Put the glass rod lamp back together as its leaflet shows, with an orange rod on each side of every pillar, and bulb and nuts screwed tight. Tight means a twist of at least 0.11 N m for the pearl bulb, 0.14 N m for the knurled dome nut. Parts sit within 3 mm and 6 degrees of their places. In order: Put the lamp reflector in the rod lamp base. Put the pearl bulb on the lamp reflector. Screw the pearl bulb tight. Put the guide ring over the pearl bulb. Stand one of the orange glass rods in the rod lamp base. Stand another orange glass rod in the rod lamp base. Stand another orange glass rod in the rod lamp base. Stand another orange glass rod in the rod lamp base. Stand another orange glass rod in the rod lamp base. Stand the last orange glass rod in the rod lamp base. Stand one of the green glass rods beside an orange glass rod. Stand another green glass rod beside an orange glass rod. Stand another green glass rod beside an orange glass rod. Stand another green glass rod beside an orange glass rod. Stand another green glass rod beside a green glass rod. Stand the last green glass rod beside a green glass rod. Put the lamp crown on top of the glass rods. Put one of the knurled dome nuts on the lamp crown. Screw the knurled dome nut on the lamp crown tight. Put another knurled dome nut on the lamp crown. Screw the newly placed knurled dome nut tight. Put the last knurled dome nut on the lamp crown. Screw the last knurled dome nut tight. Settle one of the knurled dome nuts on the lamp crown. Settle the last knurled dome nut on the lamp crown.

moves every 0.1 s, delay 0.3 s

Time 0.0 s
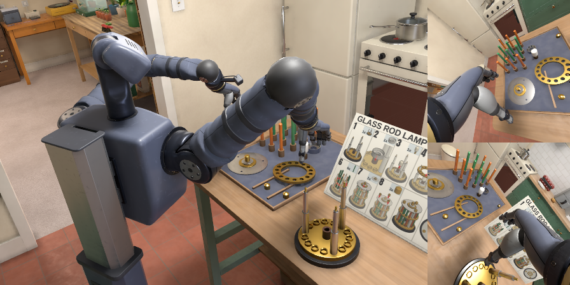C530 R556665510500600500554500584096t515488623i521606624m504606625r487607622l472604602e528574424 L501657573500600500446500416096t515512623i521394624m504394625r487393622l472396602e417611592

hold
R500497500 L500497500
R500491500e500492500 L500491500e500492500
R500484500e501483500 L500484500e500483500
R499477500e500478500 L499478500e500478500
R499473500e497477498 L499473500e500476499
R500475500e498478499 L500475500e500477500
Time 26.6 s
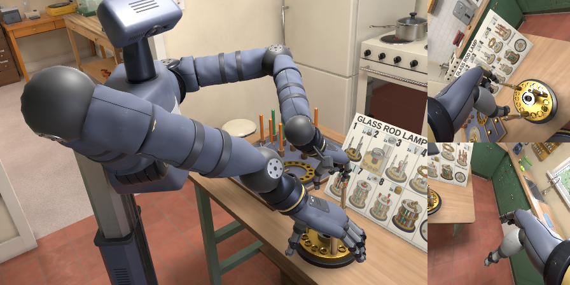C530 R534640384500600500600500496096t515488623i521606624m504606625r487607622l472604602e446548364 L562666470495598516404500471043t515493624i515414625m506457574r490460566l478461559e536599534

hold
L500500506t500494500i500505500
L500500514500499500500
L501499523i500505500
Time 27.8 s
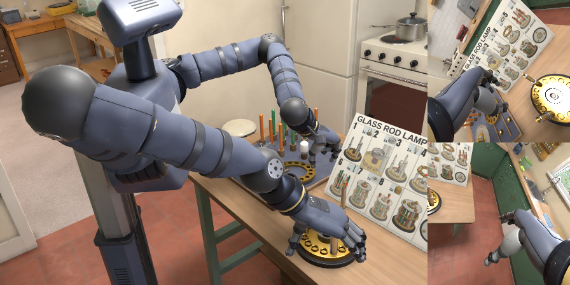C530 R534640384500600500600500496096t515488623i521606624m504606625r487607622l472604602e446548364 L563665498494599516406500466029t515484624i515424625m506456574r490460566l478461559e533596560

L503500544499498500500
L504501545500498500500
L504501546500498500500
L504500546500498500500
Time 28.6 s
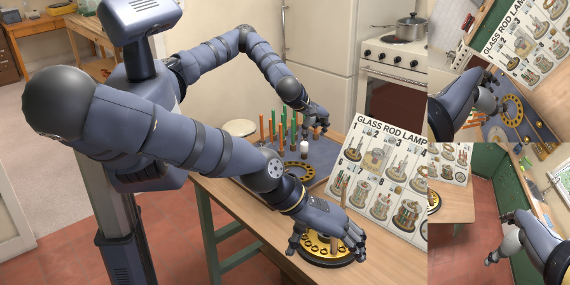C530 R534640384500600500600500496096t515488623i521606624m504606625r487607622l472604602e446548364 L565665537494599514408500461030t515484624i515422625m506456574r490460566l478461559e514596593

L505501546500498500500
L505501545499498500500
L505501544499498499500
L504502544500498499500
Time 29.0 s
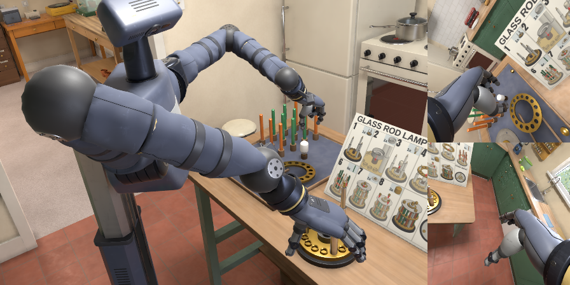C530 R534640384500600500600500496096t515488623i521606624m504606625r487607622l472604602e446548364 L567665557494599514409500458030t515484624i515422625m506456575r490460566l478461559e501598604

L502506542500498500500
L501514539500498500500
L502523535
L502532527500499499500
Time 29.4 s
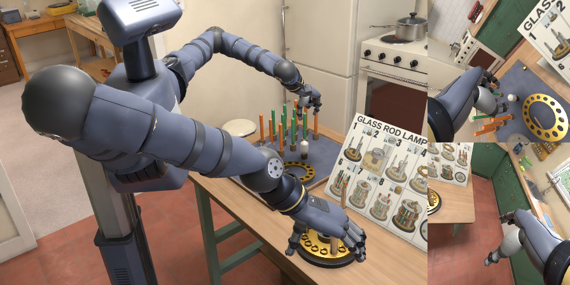C530 R534640384500600500600500496096t515488623i521606624m504606625r487607622l472604602e446548364 L568667576494599513410500456030t515484624i515422625m506456575r490460566l478461559e489601611

L501538519
L501538509
L501534502e512505495
L501530499
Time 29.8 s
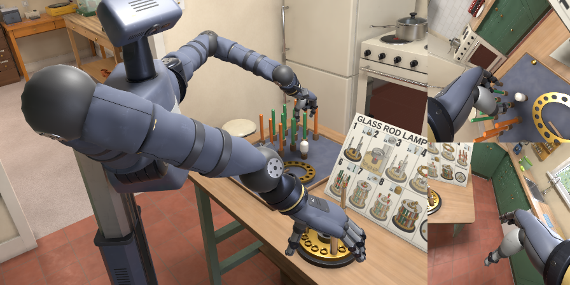C530 R534640384500600500600500496096t515488623i521606624m504606625r487607622l472604602e446548364 L568680589494599512411500454030t515484624i515422625m506456575r490460566l478461559e485605613

L501525498
L500519500
L499513501
L499506501
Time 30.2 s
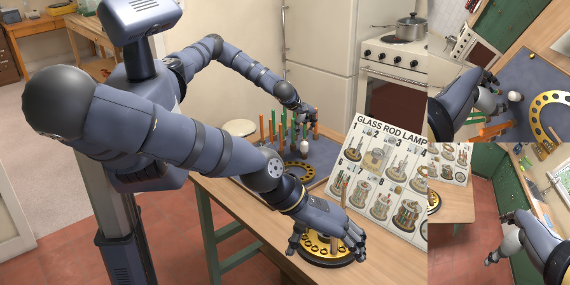C530 R534640384500600500600500496096t515488623i521606624m504606625r487607622l472604602e446548364 L569693589494599513411500454030t515484624i515422625m506456575r490460566l478461559e490607611

L499502500
hold
hold
hold
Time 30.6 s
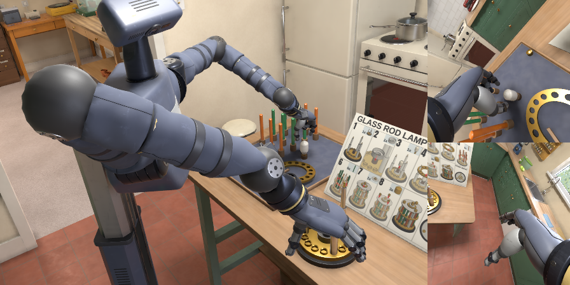C530 R534640384500600500600500496096t515488623i521606624m504606625r487607622l472604602e446548364 L569697589494599513411501454030t515484624i515422625m506456575r490460566l478461559e491608610

L501505501
L502511502
L502515502500500501500
L501516502
L500515502
L500514500
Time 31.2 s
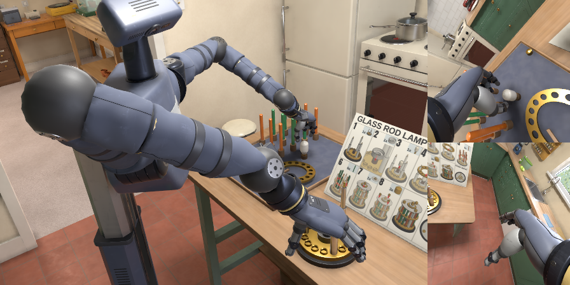C530 R534640384500600500600500496096t515488623i521606624m504606625r487607622l472604602e446548364 L569699590494599512411501454030t515484624i515422625m506456575r490460566l478461559e491609610

L500512500
L499509500
L499505500
hold
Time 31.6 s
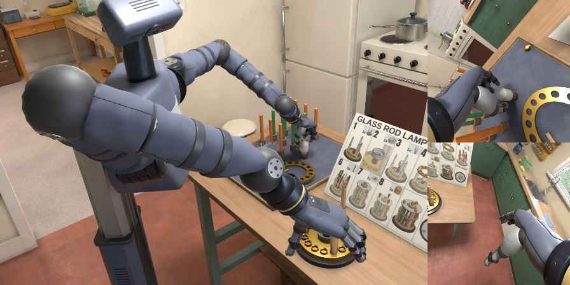C530 R534640384500600500600500496096t515488623i521606624m504606625r487607622l472604602e446548364 L569707590493599512411500454030t515484624i515422625m506456575r490460566l478461559e495612608

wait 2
Lt500495500i500505500
hold
Lt500495500i500505500
Lt500496500i500505500
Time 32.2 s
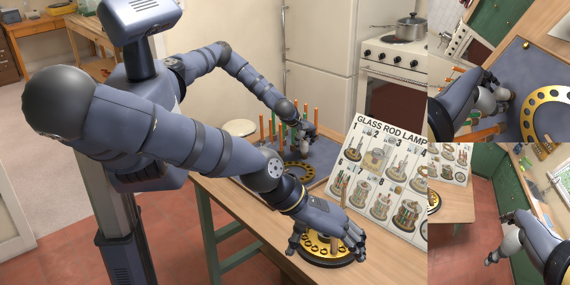C530 R534640384500600500600500496096t515488623i521606624m504606625r487607622l472604602e446548364 L569709590493599512411500454030t515484624i515422625m506456575r490460566l478461559e495613608

Lt500496500i500505500
Li500505500
Lt500497500i500505500
Lt500496500i500505500
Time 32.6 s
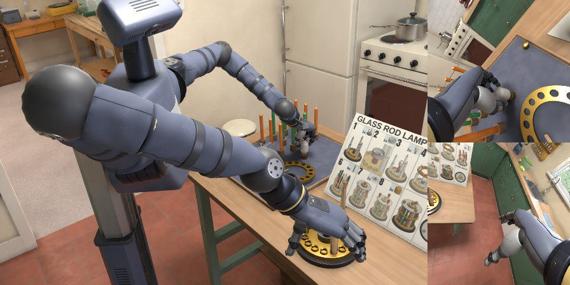C530 R534640384500600500600500496096t515488623i521606624m504606625r487607622l472604602e446548364 L569709590493599512411500454022t515479624i515427625m506456574r490460566l478461559e495613608

Li500505500
Lt500498500i500503499r500500499
Lt500494499i501507498m500500498r500500498l501499499
Lt500489497i501511496m500500497r500500497l501499497
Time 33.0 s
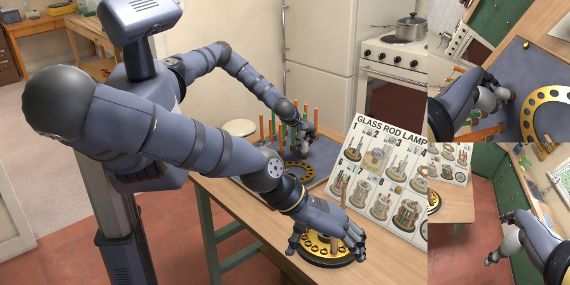C530 R534640384500600500600500496096t515488623i521606624m504606625r487607622l472604602e446548364 L569708590493599513411500454016t515476624i515433626m506456574r490460566l478461559e495613608

Li501511497r500500497
Lt501487497i501511497m500500497r500500497
Lm500500497r500500497l500500498
Lm500500497r500500497l500500498
Lm500500497r500500497l500500498
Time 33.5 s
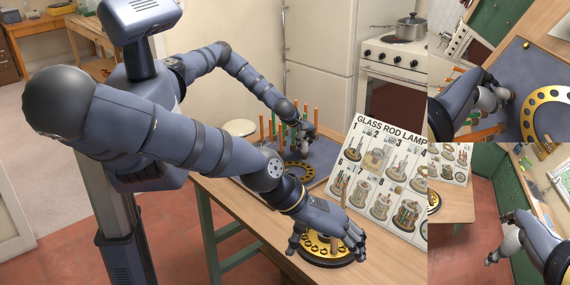C530 R534640384500600500600500496096t515488623i521606624m504606625r487607622l472604602e446548364 L569709590493599512411500454015t515475624i515434625m506456572r490460563l479460556e495613608

L500496500t501488497m500500497r500500497l500499498
L501490501
L501485501m500500497r500499498l500499498
L499482500
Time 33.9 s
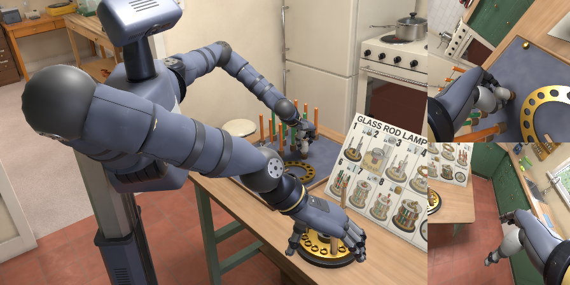C530 R534640384500600500600500496096t515488623i521606624m504606625r487607622l472604602e446548364 L569708590493599513411500454015t515475624i515434625m506456568r490460560l479460554e495613608

L499479498m500500497r500499498l500499498
L499476497
L499471497500499500500
L501464495m500499499r499498499
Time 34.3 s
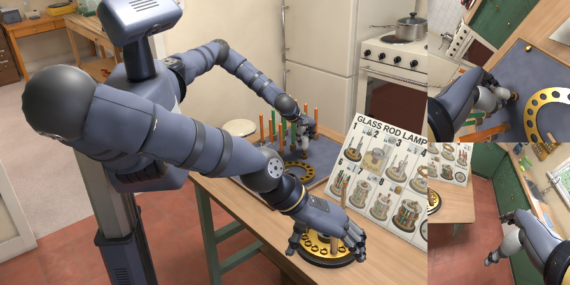C530 R534640384500600500600500496096t515488623i521606624m504606625r487607622l472604602e446548364 L569703591493599513411500454015t515475624i515434625m506456565r490459558l478459552e492611609

L502458495e492486504
Re498503500 L501457494
L501459489e495489502
L500463482
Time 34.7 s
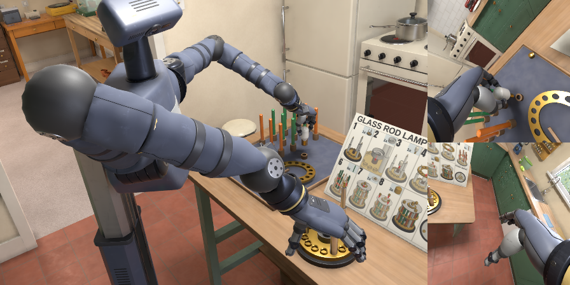C530 R534640384500600500600500496096t515488623i521606624m504606625r487607622l472604602e446548364 L569688589494599512411500453015t515475624i515434625m506456563r490458556l478458551e488605612

L500468474
L498477466
L497482460
L496487457e523490486
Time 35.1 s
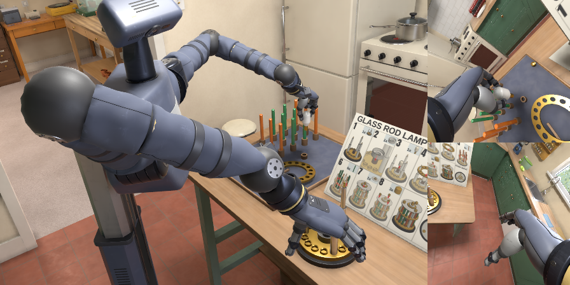C530 R534640384500600500600500496096t515488623i521606624m504606625r487607622l472604602e446548364 L570670583494599512411500454015t515475624i515434625m506455563r490457556l478458551e488601611

L496490455
L497490453
L497491452
L496492452
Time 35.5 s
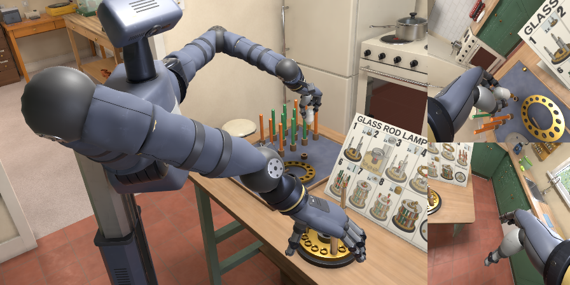C530 R534641384500600500600500496096t515488623i521606624m504606625r487607622l472604602e445549364 L569663565494599513411500454015t515475624i515434625m506455563r490457556l478458551e498598606

L495493453
L495493454e528490470
L496493454
L496495453
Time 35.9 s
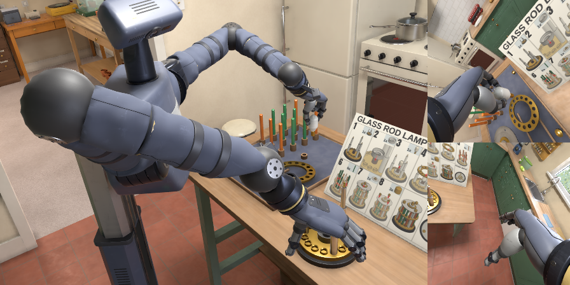C530 R534640384500600500600500496096t515488623i521606624m504606625r487607622l472604602e445549364 L568660547494599513411500453015t515475624i515434625m506455563r490457556l478458551e508595598

L496496452
L496494452
L495493453
L494494454
